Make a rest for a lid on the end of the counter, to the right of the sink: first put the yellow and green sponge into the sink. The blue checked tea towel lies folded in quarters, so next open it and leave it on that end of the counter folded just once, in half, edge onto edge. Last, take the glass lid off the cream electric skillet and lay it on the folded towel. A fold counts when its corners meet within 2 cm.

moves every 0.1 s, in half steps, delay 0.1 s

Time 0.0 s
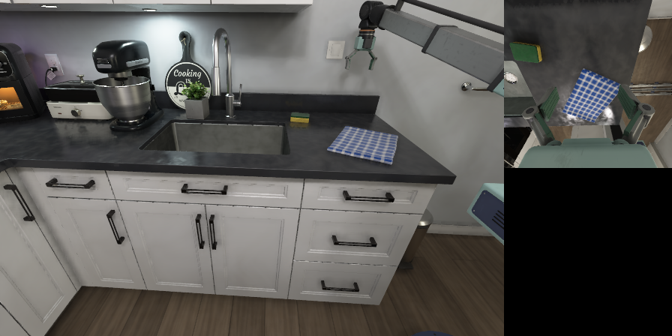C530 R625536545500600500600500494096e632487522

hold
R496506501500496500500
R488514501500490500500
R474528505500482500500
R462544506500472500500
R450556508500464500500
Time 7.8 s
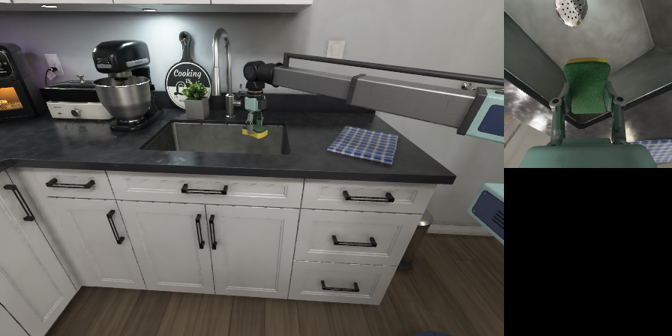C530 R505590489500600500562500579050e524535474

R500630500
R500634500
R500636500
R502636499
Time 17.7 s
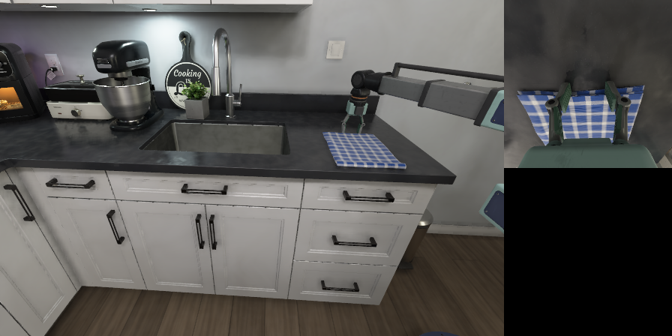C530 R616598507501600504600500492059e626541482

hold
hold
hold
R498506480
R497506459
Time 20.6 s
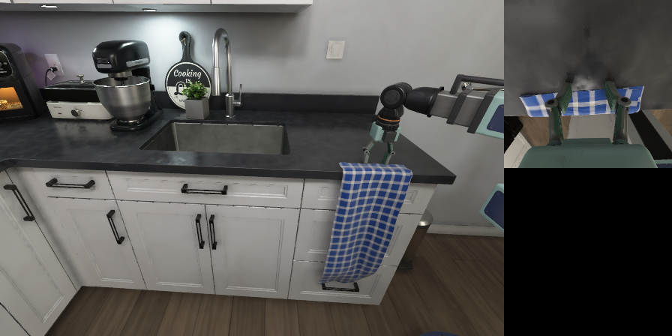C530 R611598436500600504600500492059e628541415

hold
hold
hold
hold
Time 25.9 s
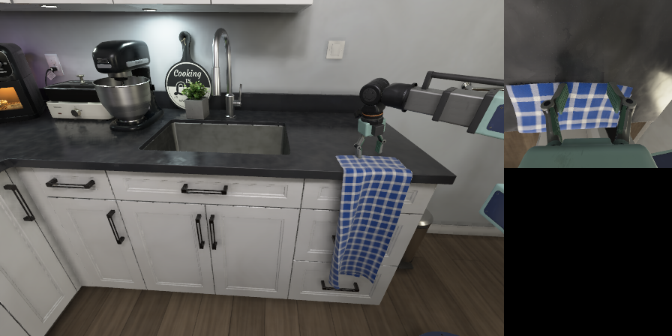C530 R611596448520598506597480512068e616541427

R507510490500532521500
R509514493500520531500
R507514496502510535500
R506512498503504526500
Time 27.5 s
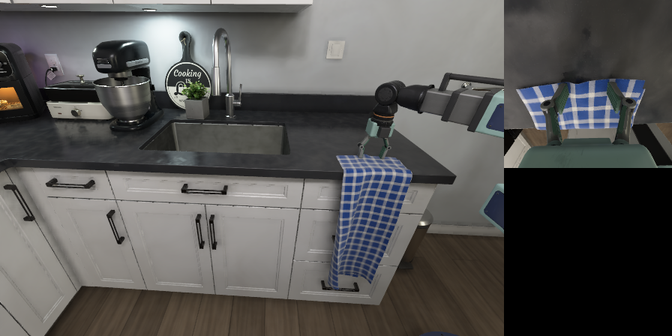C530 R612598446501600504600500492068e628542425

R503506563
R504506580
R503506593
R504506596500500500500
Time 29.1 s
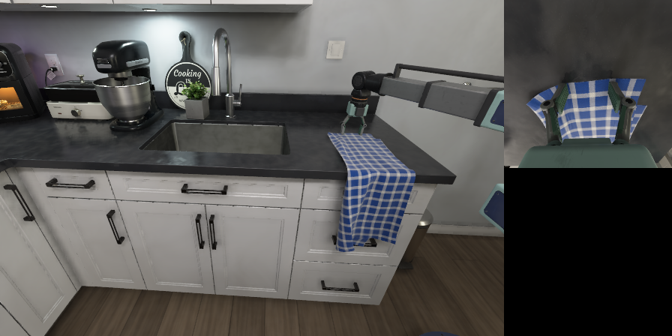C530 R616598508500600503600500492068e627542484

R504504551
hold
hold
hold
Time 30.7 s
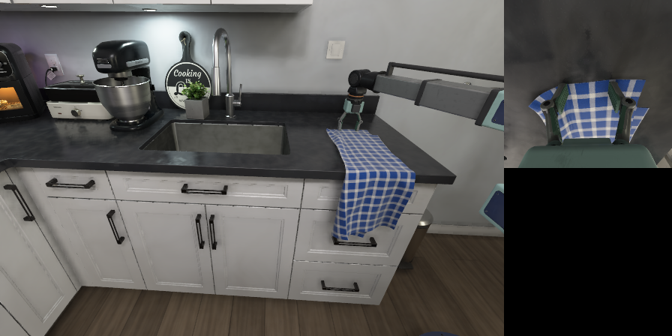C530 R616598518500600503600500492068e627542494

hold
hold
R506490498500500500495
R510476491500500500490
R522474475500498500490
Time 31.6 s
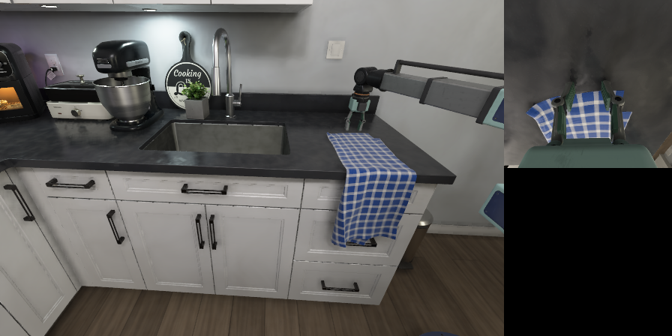C530 R621596513500600503600500494042e630539489

R495512497500500500481
R492504500
R488504501500500500478
R488504501
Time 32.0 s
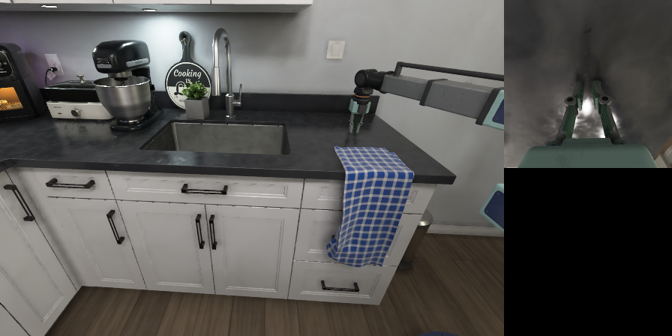C530 R621597513500600503600500494013e631541488

R490504501
R490504501
R490502501
R491490498
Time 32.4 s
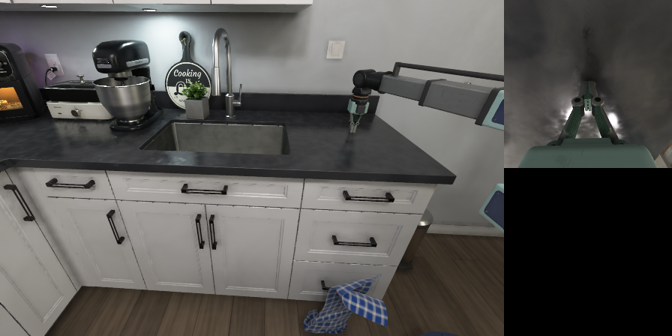C530 R619598513500600503600500494000e629541488

R494476493
R500462484
R505458474500502500500
R509470464500506500500
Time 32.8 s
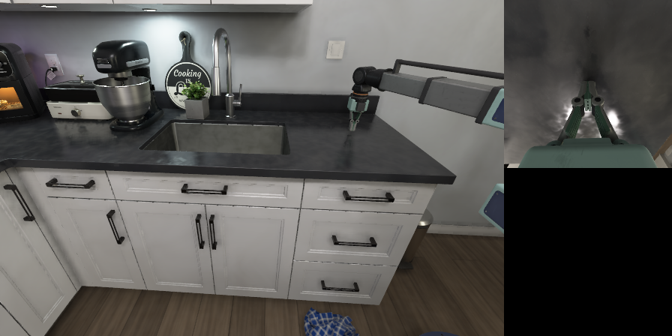C530 R618594511500600503600500494000e628539487

R513484459500510500500
R516494454500512500500
R517498451500512500500
R516500454500510500500
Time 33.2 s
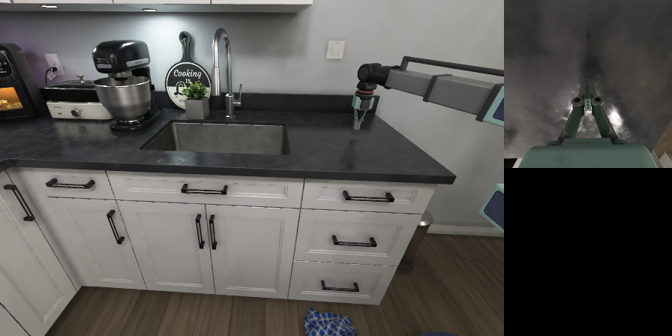C530 R620591505500600503599500489000e630535481

R513500459500510500500
R509502473
hold
hold
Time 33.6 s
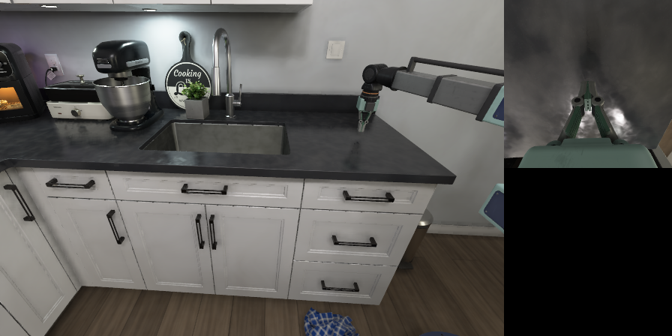C530 R622591499500600504599500484000e633535474

hold
hold
R491498484500494500500
R480496466500486500500
R463492436500474500500
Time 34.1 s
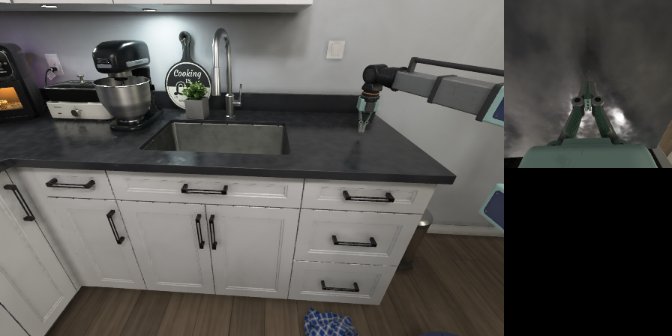C530 R622591497500600503599500485000e633536474

R450488412499464498500
R440486392499458498500
R433486382499454498500
R430486376500452500500
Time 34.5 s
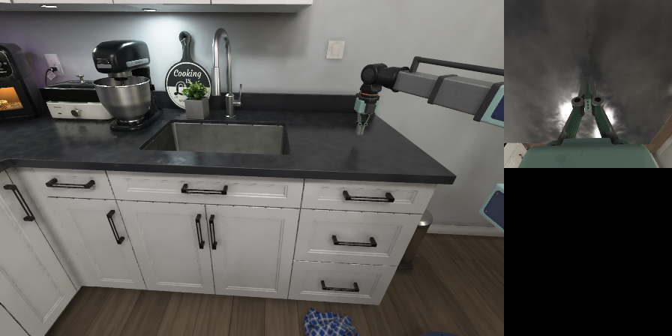C530 R614589483501600504600499505000e627534462

R428486377498450501500
R427486375498450501500
R428488377498450501500
R428490377498450501500
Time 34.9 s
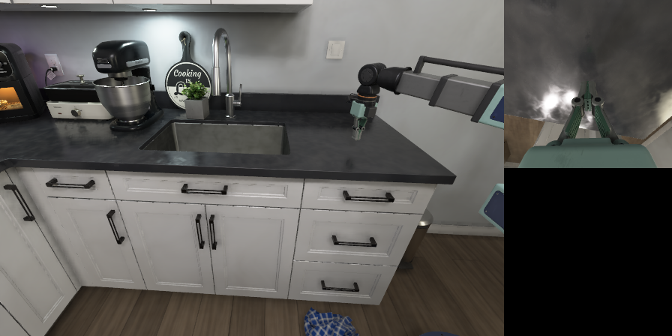C530 R602587463500600503595499532000e618532444

R428492377498450501500
R426494377498450499500
R426496377499450498500
R425498380500450500500
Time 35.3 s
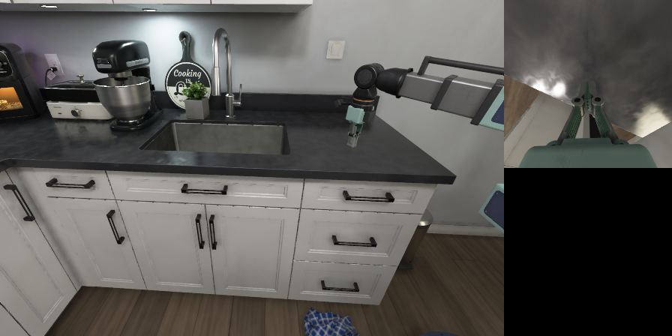C530 R590585444500600503582499557000e610531427

R425500380498452501500
R423502381498452501500
R422504379498452501500
R422504379498450501500
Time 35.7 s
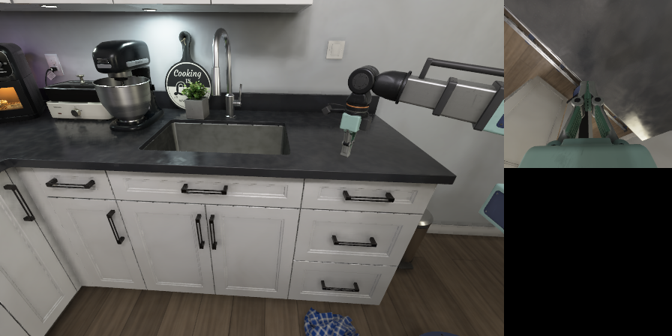C530 R578585424499600503563498577000e600531410

R423506381498450501500
R423506382498450499500
R424510384499450498500
R430522393499450498500
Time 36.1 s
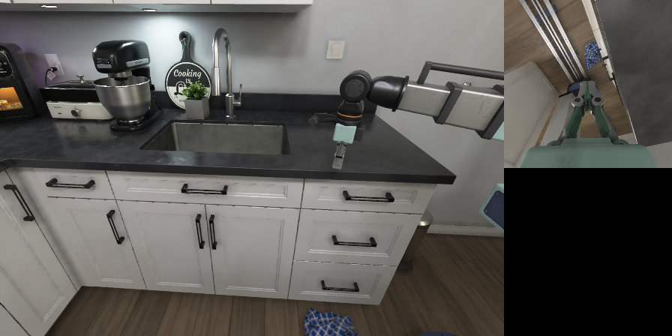C530 R565586405499600502540499592000e589532394

R438538405498450501510
R449558423498450501509
R458578439498452501514
R470602459498452501500
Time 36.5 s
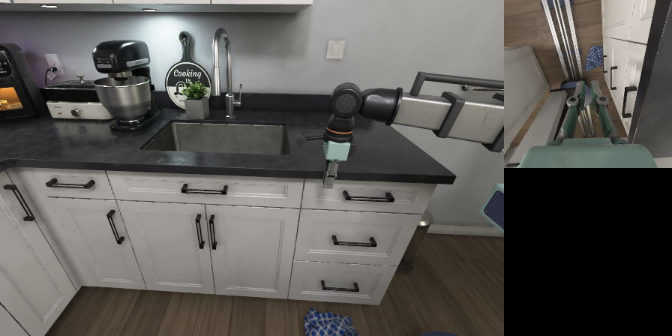C530 R555593390499600502512499599010e580536381

R478618473498452501512
R485632483498450501500
R488638487500450500507
R488640489500450500500
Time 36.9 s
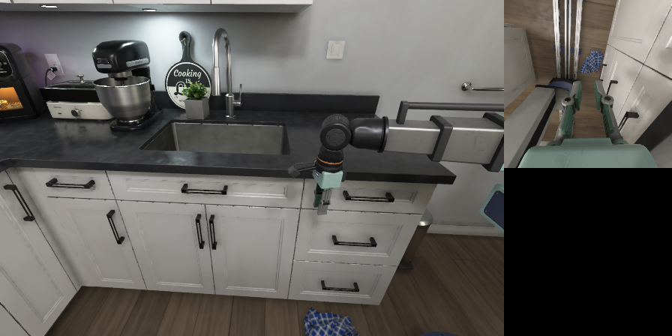C530 R551612385499600501485499599025e576551377

R491640490500450500507
R492640492499450498500
R492640492499452498506
R492638492500452500500
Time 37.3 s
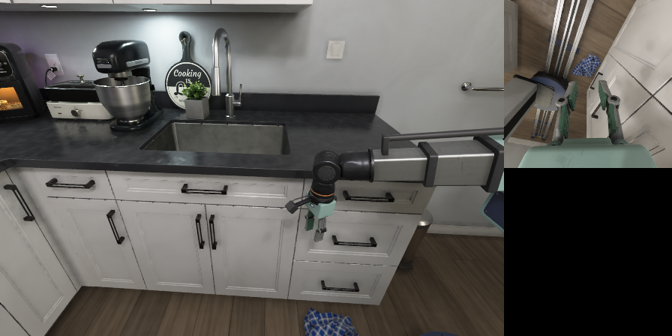C530 R550635383500600500458499591040e573570376

R492630492500456500500
R493608491500462500503
R494580493500472500500
R497546497500482500500
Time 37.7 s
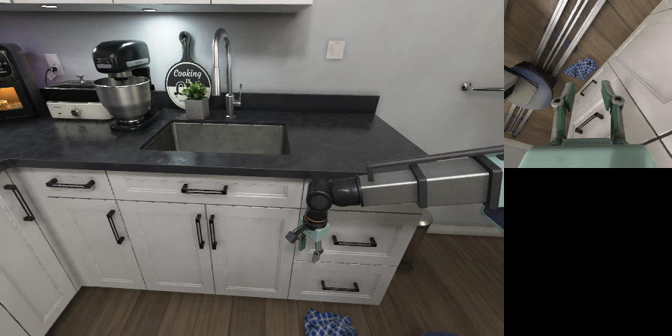C530 R548655382500600500437500578046e571589375

R498522499
hold
hold
hold
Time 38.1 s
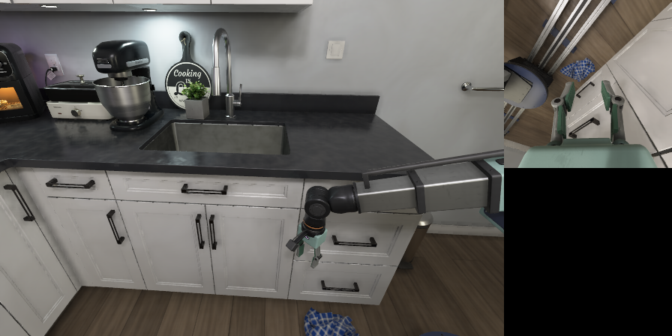C530 R548660382500600500433500574046e570594375

hold
B500494500
B500484500
B500472500
B500461500
B500451500
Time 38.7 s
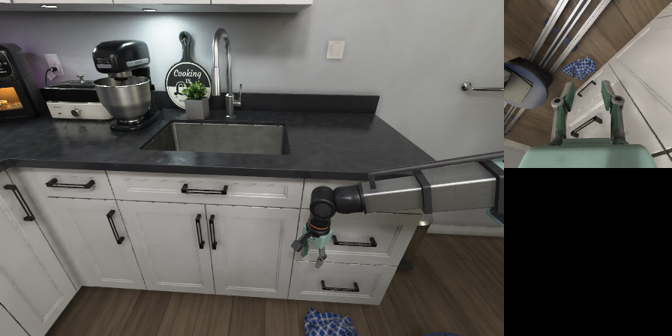C530 R553660382500600500433500574046e576594375

B499443500
B499436500
B500432500
B500430500
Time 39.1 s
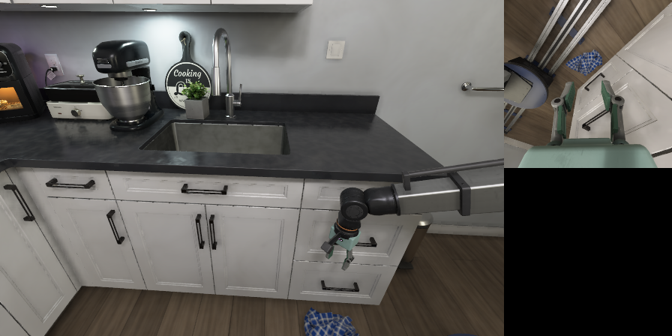C530 R575660380500600500433500574046e598594373

B500430500
B500432500
B500436500
B499442500
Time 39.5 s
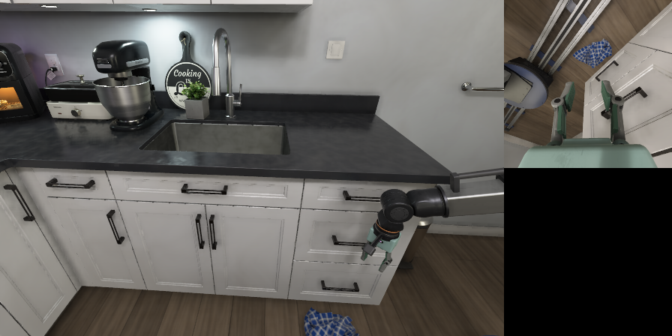C530 R604660379500600500433500574046e627594372

B499450500
B500459500
B501469500
B500481500
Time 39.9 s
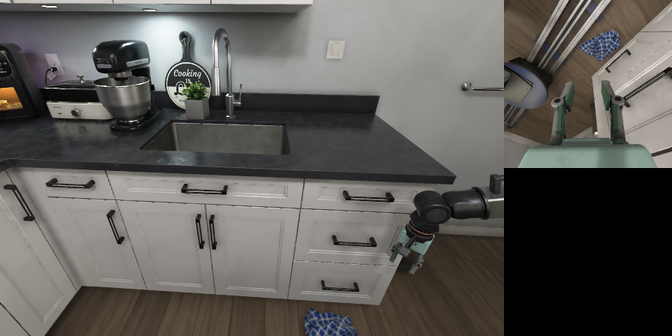C530 R626659377500600500433499574046e648594370

hold
hold
hold
hold
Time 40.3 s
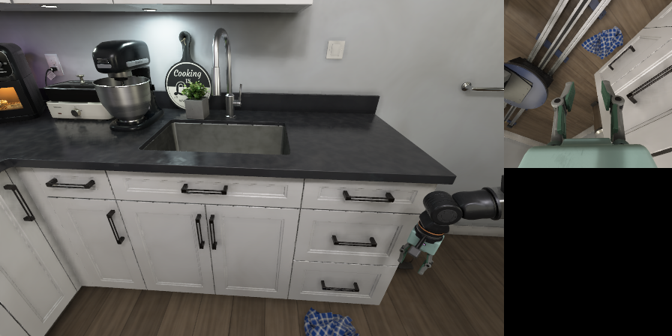C530 R630660377500600500433500574046e653594370

hold
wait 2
R500504500
R500510500e500510500
R500518500e500518500
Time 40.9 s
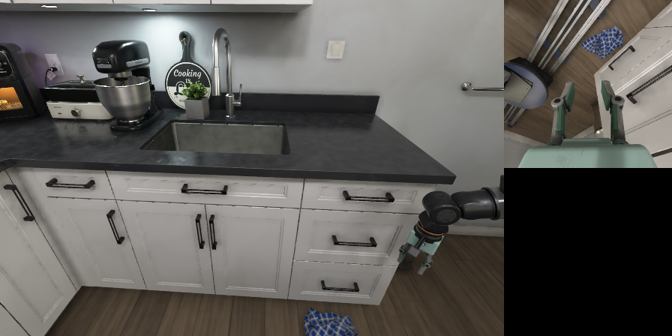C530 R630660377500600500433500574046e653594370

R500528500e500528500
R500536500e500536500
R500544500e500544500
R500552500e500552500
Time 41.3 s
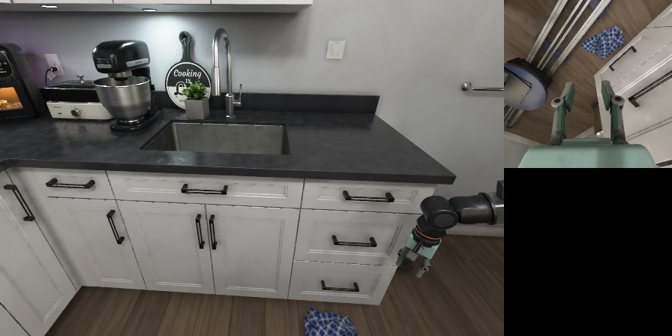C530 R630665377500600500433500574046e653598370

R500558500e500558500
R500566500e500566500
R500570500e498568499
R500568500e500568500
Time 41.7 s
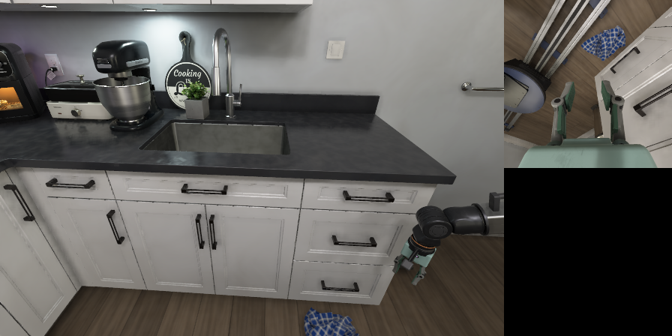C530 R630674377500600500433500574046e653607370

R500566500e498564499
R500564500e500564500
R500562500e500562500
R500560500e500560500
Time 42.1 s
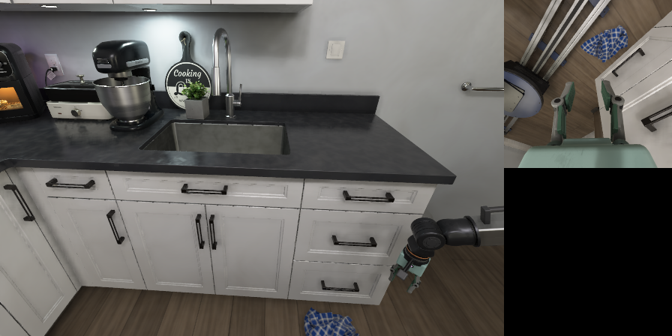C530 R630685377500600500433500574046e653618370

R500558500e500558500
R500558500e500558500
R500560500e500560500
R500558500e500558500
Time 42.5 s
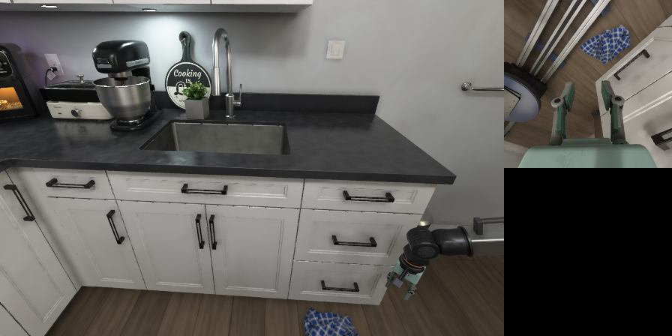C530 R630695377500600500433500574046e653628370

R500556500e500556500
R500554500e500554500
R500556500e500556500
R500556500e500556500
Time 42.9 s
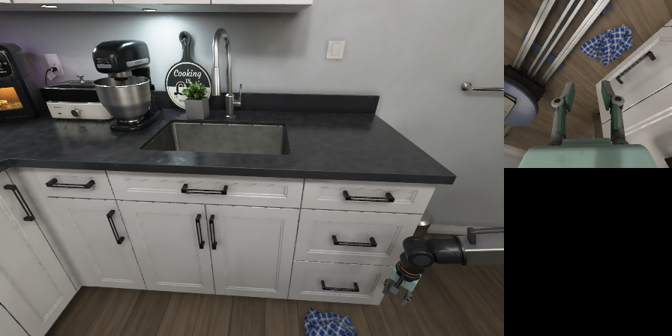C530 R630704377500600500433500574046e653637370

R500556500e500556500
R500554500e500554500
R500552500e500554500
R500556500e500556500
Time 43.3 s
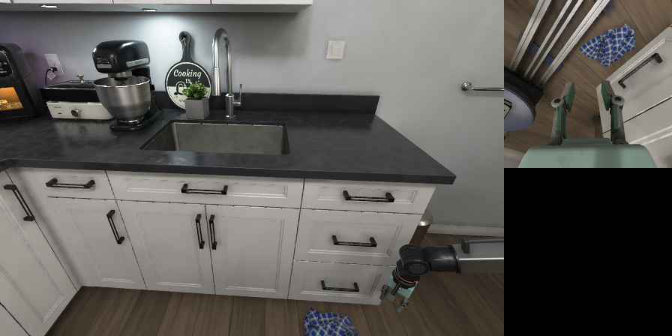C530 R630713377500600500433500574046e653646370

R500558500e500558500
R500558500e500558500
R500558500e500558500
R500558500e500558500
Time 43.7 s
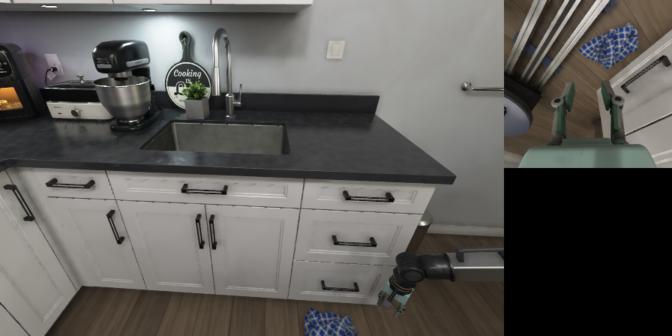C530 R630722377500600500433500574046e653655370

R500560500e500560500
R500558500e500558500
R500558500e500558500
R500558500e500558500
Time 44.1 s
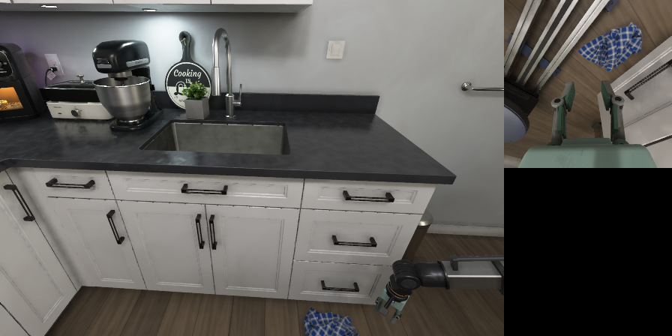C530 R630732377500600500433500574046e653665370

R500560500e500560500
R500560500e500560500
R500560500e500560500
R500560500e500560500
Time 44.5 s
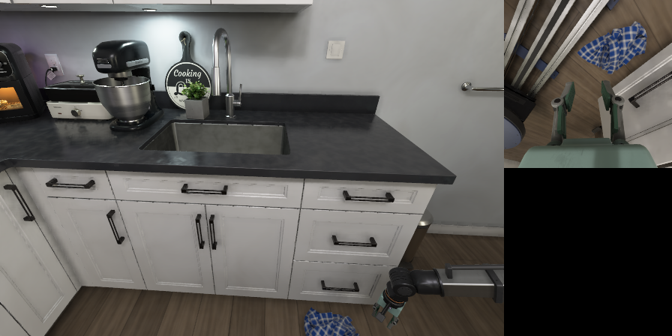C530 R630741377500600500433500574046e653674370

R500560500e499560498
R500558500e500558500
R500556500e500556500
R500550500e500552500
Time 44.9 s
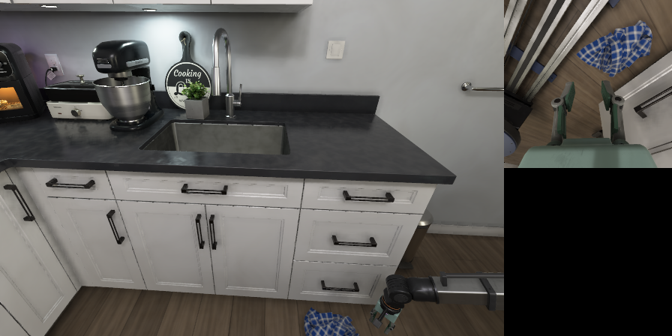C530 R630751377500600500433500574046e653684370

R500544500e499546498
R500536500
R500526500e499526498
R500516500e500516500
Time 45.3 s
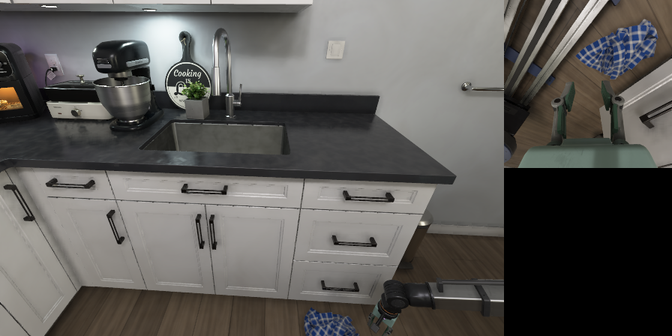C530 R630758377500600500433500574046e653692370

hold
hold
R500502500
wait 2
R500502500
R500508500e500508500
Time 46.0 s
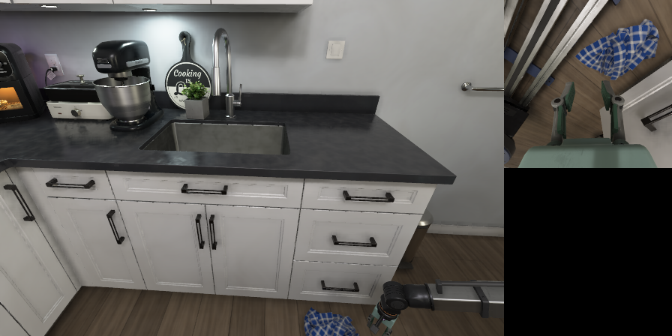C530 R630759377500600500433500574046e653694370

R500520500e500520500
R500534500e500534500
R500546500e500546500
R500558500e500558500
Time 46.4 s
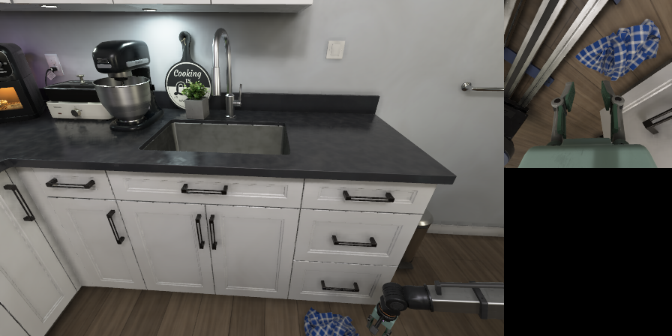C530 R630762377500600500433500574046e653696370

R500566500e500566500
R500568500e498566499
R500566500e500566500
R500562500e500562500
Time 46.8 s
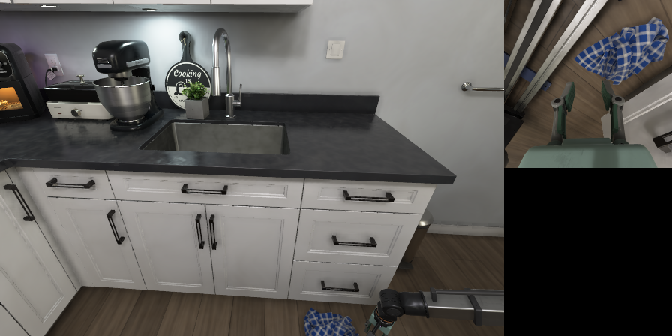C530 R630772377500600500433500574046e653706370

R500560500e500560500
R500558500e500558500
R500558500e500558500
R500558500e500558500
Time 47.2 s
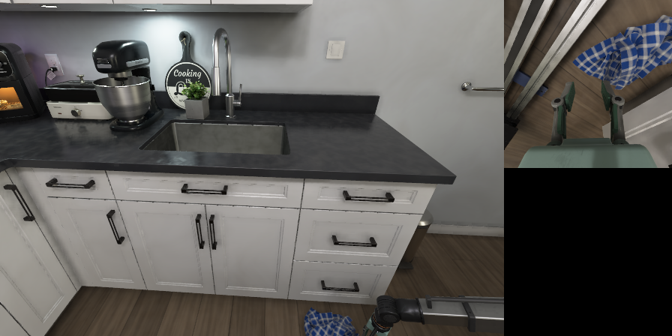C530 R630782377500600500433500574046e653716370

R500558500e500558500
R500556500e500556500
R500556500e500556500
R500556500e500556500
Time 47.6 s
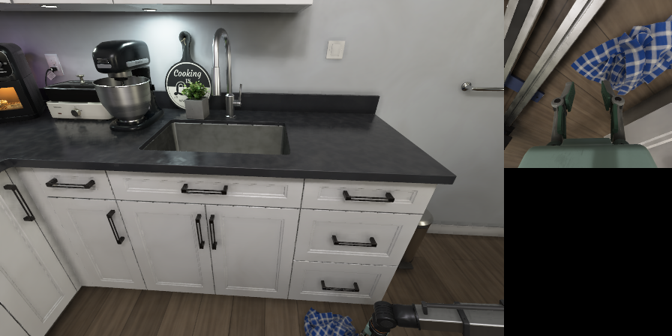C530 R630791377500600500433500574046e653725370

R500556500e500556500
R500554500e500554500
R500552500e500552500
R500552500e500552500
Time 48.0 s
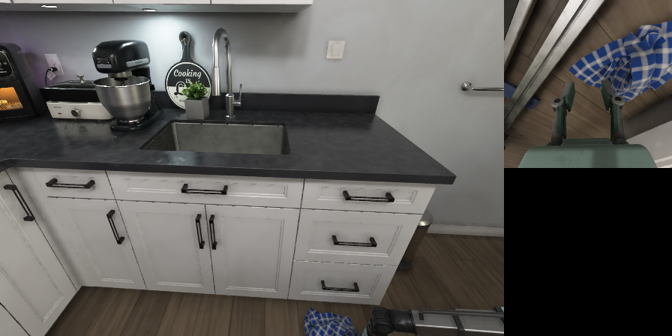C530 R630800377500600500433500574046e653734370

R500548500e500548500
R500538500e499540498
R500524500
hold
